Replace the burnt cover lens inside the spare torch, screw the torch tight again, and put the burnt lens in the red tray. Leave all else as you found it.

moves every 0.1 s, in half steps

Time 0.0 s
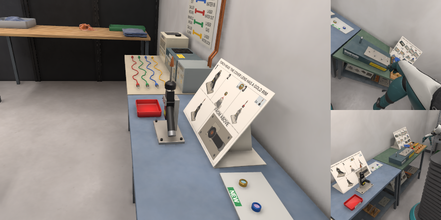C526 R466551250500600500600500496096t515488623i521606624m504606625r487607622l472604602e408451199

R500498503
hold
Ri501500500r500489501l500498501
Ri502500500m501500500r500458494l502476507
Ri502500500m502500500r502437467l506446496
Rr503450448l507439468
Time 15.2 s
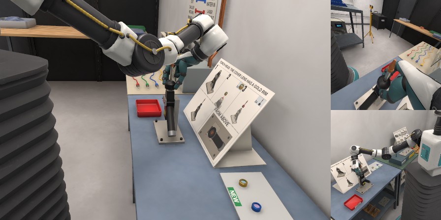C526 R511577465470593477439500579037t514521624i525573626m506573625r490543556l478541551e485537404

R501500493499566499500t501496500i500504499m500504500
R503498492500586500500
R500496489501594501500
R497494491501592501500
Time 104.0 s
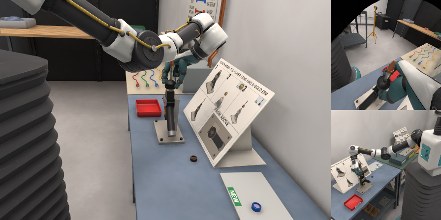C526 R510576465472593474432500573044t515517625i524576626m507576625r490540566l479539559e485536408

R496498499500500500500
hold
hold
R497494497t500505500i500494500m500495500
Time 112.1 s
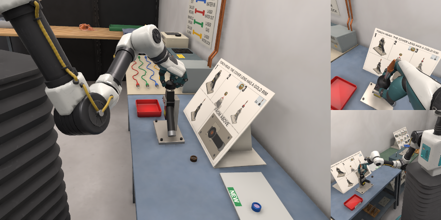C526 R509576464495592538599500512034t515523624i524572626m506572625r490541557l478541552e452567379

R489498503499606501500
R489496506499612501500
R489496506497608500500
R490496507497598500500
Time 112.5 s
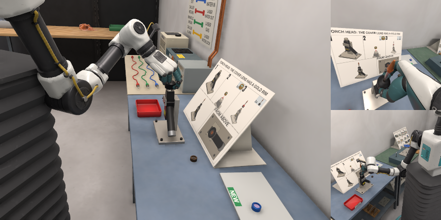C526 R509576464523593530579501439034t515523624i524572626m506571625r490542556l478542551e438565404

R491496506497578500500
R494494503500550500500
R496494501500528500500
hold
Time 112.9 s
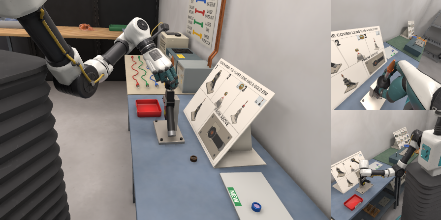C526 R508576465533592518548500412034t515523624i524572626m506571625r490542556l478542551e440559415

hold
R497496500500498500500t503520495i499489497m499491497r500501500
R497496500500494500500t501508498i499495499m500496499
R499496499500480500500t500499500i500501500m500501500r500499500
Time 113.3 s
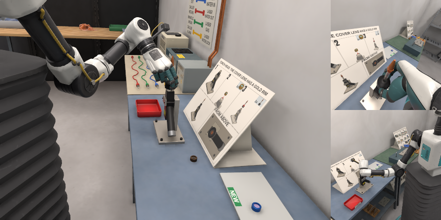C526 R508576465533593518549500413034t515523624i524572625m506571625r490543556l478542551e440559415

R499496499500462500500t500497500i500503500m501503500r500499500
R500498494500436500500t500496500i500504500m500504500
R503498494500414500500
R504498493500398500500i500501500m500501500
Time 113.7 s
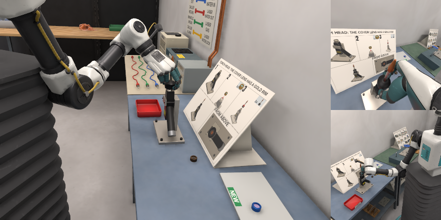C526 R509576465522593530581500441042t515519624i524577626m506575625r490542556l478542551e438565403

R506496494500390500500t500498500m500499500r500499502l500499502
R507496496501394499500t500499500i500499500m500499500r500499506l500499503
R507494499501400499500m500500501l501498506
R506496500500404500500l500499503
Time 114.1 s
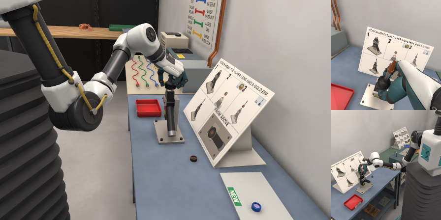C526 R509576464495593537599500514043t515518624i524576626m506575625r490541561l478541554e453567379

R504496501501408501500m500501500r500500502l501498504
R503496503501410501500r500500502
R503496503500412503500l501499503
R504496504500414503500r500500502
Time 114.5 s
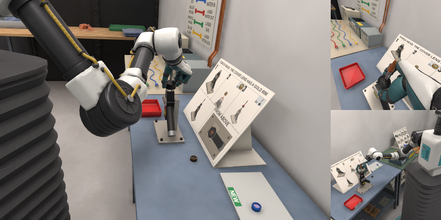C526 R509576464473593525569500572043t515518624i524576626m506576625r490541564l479539558e478553361

R506496506500416503500r500500502
R504496507500416500500
R504496507500416500500
R503496509500412500500r500500501
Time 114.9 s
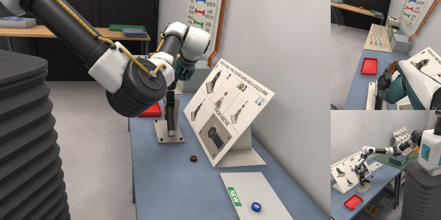C526 R510576464463593505515501599043t515518624i524576626m506576625r490541565l479539559e487544369

R500496508501408501500
R494496508501404501500
R493494507500414500500
R491494506499428499500
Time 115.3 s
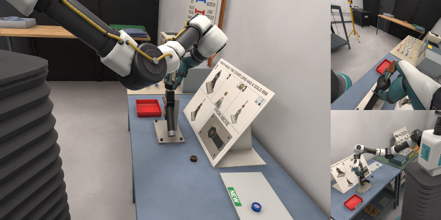C526 R511576465467593482451500587043t515518624i524576626m506576625r490541566l479539559e487541396

R493496501499452499500
R494496497499472499500
hold
hold
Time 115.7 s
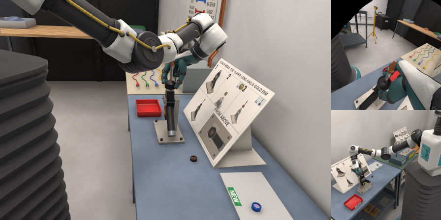C526 R510576465473593474432500573044t515517624i524576626m506576625r490541566l479539559e485536407

R499496499500500500500
R497496500
hold
Rt500505500i500495500m500495500
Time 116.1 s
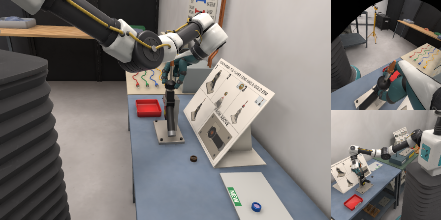C526 R510576465473593474432500573044t515517624i524576626m506576625r490541566l479539559e485536408

R496496499500502500500
R496496499500504500500i500494500
R497496500500506500500t500499500i500497500m500495500
R499496499500508500500t501507499i500497499m500498499r500500499
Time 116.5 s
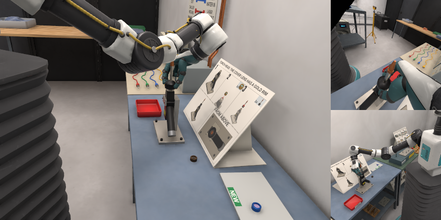C526 R510576465472593475433500575038t515519624i524571626m506572625r490541566l479539559e485536407

R497496497500518500500t502517497i499493498m500494498r500500497l500501498
R499498496500534497500t503527493i498488497m500490496l500500497
R501498493500558497500r500500497
R500498492500580500500t503526493i498486497m500489497r500500497l501500498
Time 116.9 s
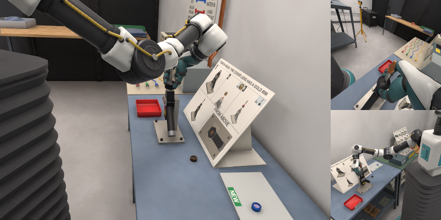C526 R510576465468593482454501589034t515522624i524571625m506570624r490541563l479539557e486541395

R499498490501592501500l501501498
R497498491500594500500r500500497l501501498
R496498493500590500500m499488496l500500498
R493498493500588500500r500500497l500500498
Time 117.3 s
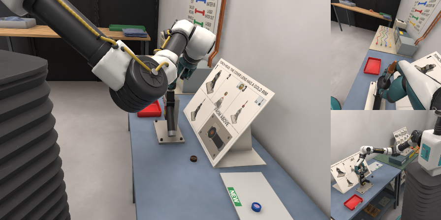C526 R510576464463593506517501598034t514522624i524571626m506571625r491541560l480540554e487544368

R493498493501588501500
R492498494500588500500
R492498494500588500500t505524493i498485496r499501498l500501499
R490498496500592500500
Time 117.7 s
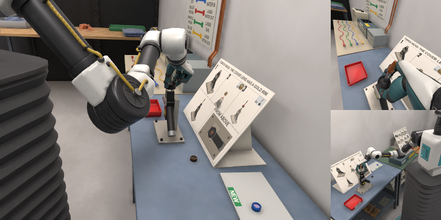C526 R510576464474593527573500569034t514523624i524571626m505571625r490541558l479540552e477553361

R489498497499592499500
R487498498499590499500r500501499l500501499
R487498498500592500500
R487498501499598501500
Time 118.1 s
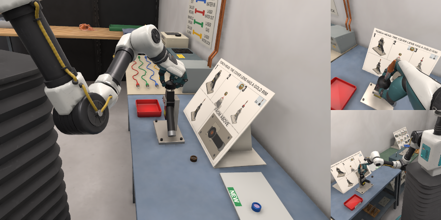C526 R509576464496592538600500510033t515523624i524571626m505571625r490542556l478542551e451568379

R487498504499606501500
R486498505497610500500
R487498507497610500500
R490496507499598501500
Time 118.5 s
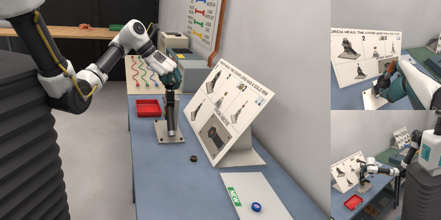C526 R509576465524592530578500437033t515523624i524572626m505571625r490542556l478542551e438565405

R491496506499576501500
R493496504500548500500
R494496503500524500500
hold
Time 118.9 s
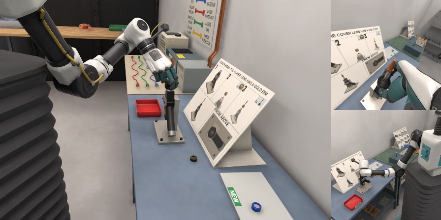C526 R509576465534592518548500412033t515523624i524572626m505571625r490542556l478542551e440559415

hold
Rt502519495i498487497m501490497r500501500
R496496499500494500500t501507499i499495499m500496499
R496496499500480500500t500499500i500501500m500501500r500499500
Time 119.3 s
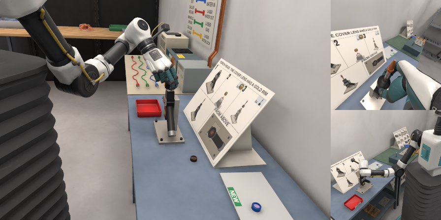C526 R508576465533593518549500413034t516522624i524572626m506571625r490543556l478542551e440559415

R497496497500462500500t500497500i500503500m500503500r500499500
R501496496500436500500t499496500i500504500m500504500
R503498494500414500500
R504498493500398500500
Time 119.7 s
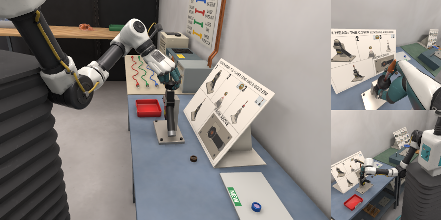C526 R508576465522593530581500441042t515519624i524576626m505575625r490542556l478542551e438565403

R506496494500390500500r500500503l500500502
R507494496501392499500m501500500r500499504l500499503
R504496499501400499500l501498506
R503496500500406500500i499499499r500499506
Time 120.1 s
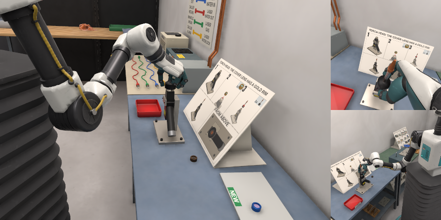C526 R509576464495593537599500514043t515518624i524577626m506575625r490541560l478540554e453567379

R503496503500408500500l500500503
R501498504501410501500r500500504l500500502
R501498504500412503500l500500502
R504496504500414503500r500500501
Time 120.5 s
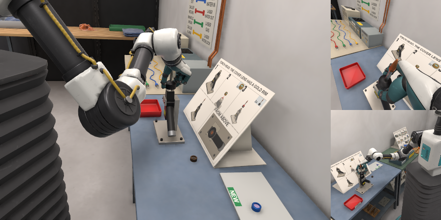C526 R509577464473593526569500572043t515518624i523576625m506576625r490540565l479540558e477553361

R506496506499416501500l500499501
R506496506500418500500
R504496507501416501500m500499500
R503494509501412501500
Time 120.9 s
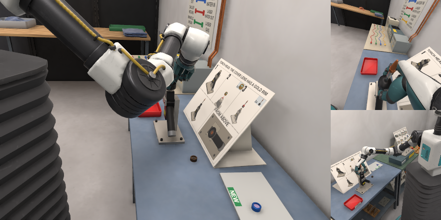C526 R510577464463593505515501599043t515518624i523576625m506576625r490540566l479539559e487545368

R501496510500408500500
R498496510500404500500
R493494507500414500500
R493492504500430500500
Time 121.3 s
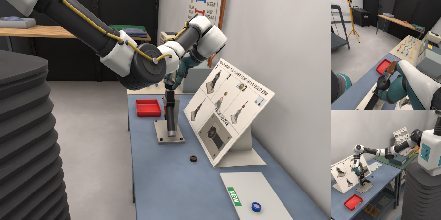C526 R510577465467593482452500588043t515517624i523576625m506575625r490540566l479539559e486541396

R494494500499452499500
R494496497499472499500
R497496497499488499500
Rt500501500
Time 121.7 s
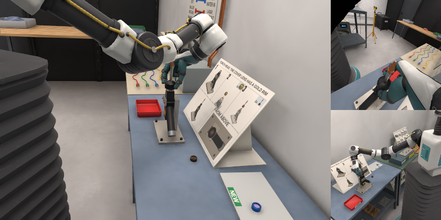C526 R510576465472593475432500573044t515517624i523576625m506575625r490540566l479539559e485536407

hold
hold
Rt500505500i500496500m500496500
R496496499500504500500
Rt499500500m500496500
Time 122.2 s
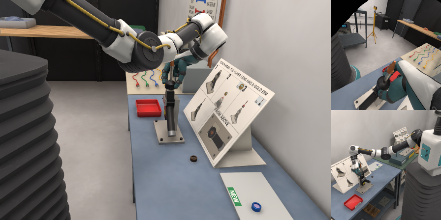C526 R510576466472593475433500574039t515518625i523573625m506572625r490540566l479539559e485536407

R497498497500506500500t500499500i500496501m500496501
R497496497500518500500m500496501
R500496494499532499500i500496500m501500500
R503498492499556499500t500503499i500499499m500498499
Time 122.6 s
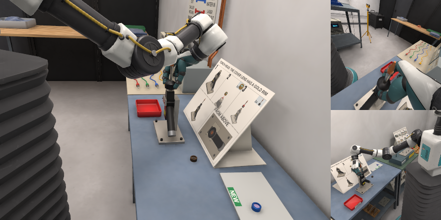C526 R510576465469593478442501582039t515517625i523570626m506571626r490540566l479539559e486539401

R503498492501578499500t501512498i500494498m500493497r500500499l500500499
R503498489501590499500t502521495i499489497m499489496r500500497l501500497
R500496489500594500500t503526493i498486496m499486495
R497498491501592501500t503524494i498485496r500500497l501501497
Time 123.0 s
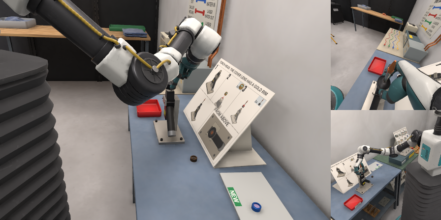C526 R510577465463593499500501600034t515521624i524570625m506570625r490540563l479539557e488544375

R496498493501590501500r500500497l501501497
R494498491500586500500
R493498493500588500500r500500497l500500498
R492498494501590499500l500500498
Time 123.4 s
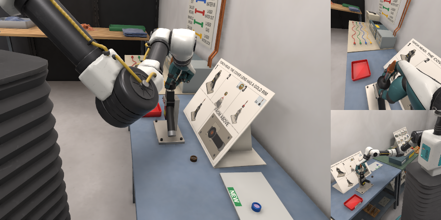C526 R510577464469593522559501581034t515521624i524570625m506569625r491540560l480540554e481549361

R492498494501592499500r500501497l500500498
R490498496500592500500
R492498497500594500500
R490498498499598499500r499501499l500501499
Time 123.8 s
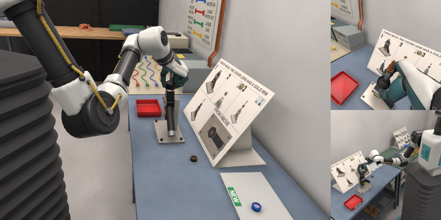C526 R510577464489592537596500527034t515521624i524570625m506569625r491541557l479540552e459565373

R489496500497600500500
R487496501497606500500
R487496504497610500500t502524494r500501499l500501499
R489496506499610499500
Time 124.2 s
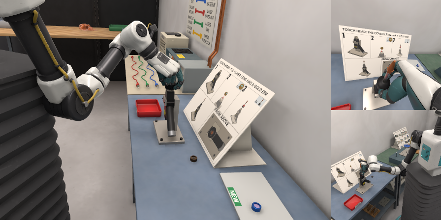C526 R509577464517593533588501453033t515521624i524569625m506569625r490542557l479541551e440567399

R489496506499598499500
R491496506500576500500
R494496503500548500500
R494496500500524500500
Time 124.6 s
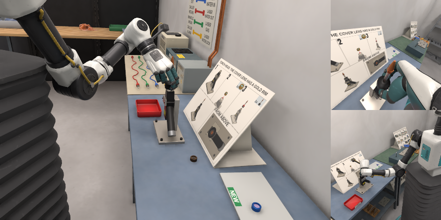C526 R509577464532593520551501414033t514521624i524569625m506569625r490542556l478542551e440560414

R494496500
Rt501517496i498489497m501491497r500501500
hold
Rt501520496i498487497m500490497
Rt501511498i499493498m500494498
R496496501500498500500t500501500i500499500m500499500
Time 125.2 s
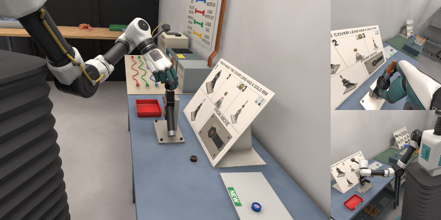C526 R509577464533593518547501412034t515520624i524570625m506569625r490543556l478542551e440559415

R497496500500488500500t500498500i500502500m500502500
R499496499500472500500t500496500i500504500m500504500r500499500
R500496497500452500500t500496500
R501498496500428500500t500498500
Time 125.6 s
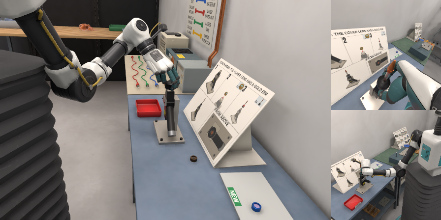C526 R508577465528593524564501423042t515517624i525574625m506573625r490542556l478542551e439562410

R504498496501408499500
R507496493501392499500
R507494493501390499500
R506494497501396499500i500501500m500501500l500500501
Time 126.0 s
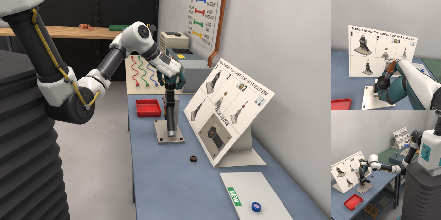C526 R509577464505593537599501484043t515516624i524575625m506574625r490542556l478542551e445568388

R504496501501402499500t500501500m500502500r500498503l500499503
R504496504500406500500i499501500r500499506l501497504
R504496504500408500500r500499505l501498505
R504496504501410501500l500499503
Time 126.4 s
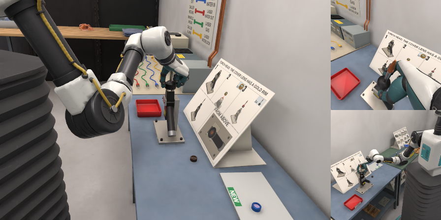C526 R510576464481593532586500551043t515517624i524576625m506576625r490541561l479539555e468560366

R503496503500412503500r500500502l500500502
R501496504500416503500r500500502l500500502
R504496507500416500500
R504498507500416500500r500500502l500500502
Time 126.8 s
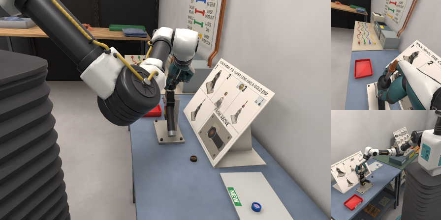C526 R510577464466593514539501592044t515517624i524576625m506576625r490540563l479539558e485546363

R501496507501416501500r500500502l500500502
R500496508501412501500
R500496508500404500500r500500501
R497496508500406500500
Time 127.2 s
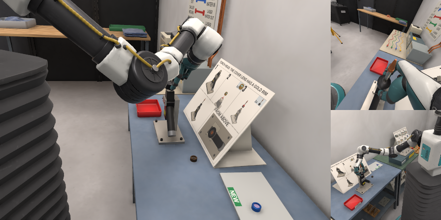C526 R511577465464593490475500597043t515517624i524576625m506576625r490540565l479539559e487543385

R493494507500418500500
R493494504499438499500
R494494500499460499500
R494496497499480499500
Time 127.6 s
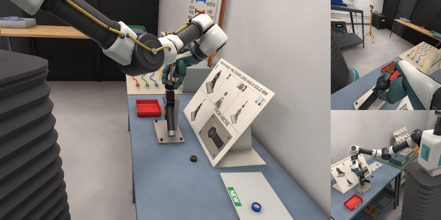C526 R510577466472593475434500575044t515517624i524576625m506576625r490540566l479539560e485537406

hold
R497496497500498500500
hold
hold
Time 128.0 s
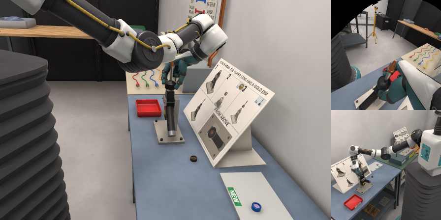C526 R510577465472593474431500573044t515517624i524576625m506576625r490540566l479539560e485536408

R497496500499502499500t500505500i500495500m500495500
R497496497499504499500
R497496497500506500500i500495500m500495500
R497496497500508500500t500499500i500499500m500499500
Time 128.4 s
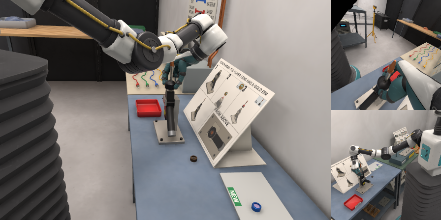C526 R510577465472593474433500574038t515520624i524572626m506572626r490540566l479539560e485537407

R497496497500516500500t501509498i500495499m500495498r500500499l500500499
R499496496501530499500t502519496i499491498m500491497r500500497l501500497
R501496493501556499500t503527493i499488497m499488496
R501496493500580500500i498488497r500500497l501501497
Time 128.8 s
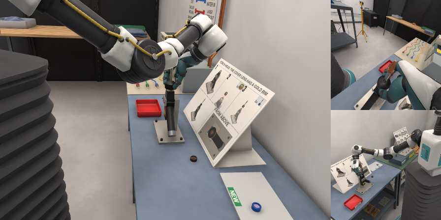C526 R510577465468593482452501588034t515522624i524571625m506571625r490540563l479539557e486541395

R500496492500590500500i498487497m500487496r500500497l501500497
R500496492500594500500i498486497m500487496l500500498
R499496493500592500500r500500497l500500498
R497498494500590500500l500500498
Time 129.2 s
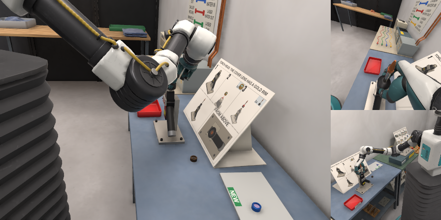C526 R510577464463593505516501599034t515522624i524571626m506571625r491540560l479539554e487545369

R494498494501586499500r499501497l500501498
R494498494501588499500
R493498496500588500500
R493498496500590500500t504525493r500501499l500501499
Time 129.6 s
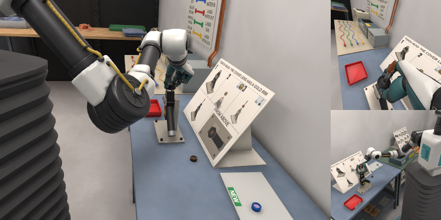C526 R510577464473593527571500570034t514522624i524571626m506571625r490541557l479540552e477553361

R492498497500592500500
R493498499499594499500
R493498499499598499500m500488496r500501499l500501499
R492498500497600500500
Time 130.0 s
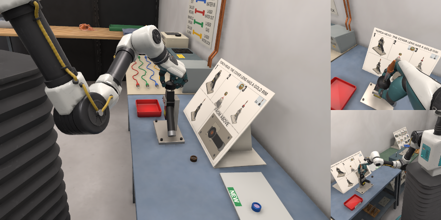C526 R509577464496592538600500510034t515522624i524570626m506570625r490542557l478541551e452567379

R491498503497606500500
R493498504497610500500
R491498506497610500500
R493498507497596500500
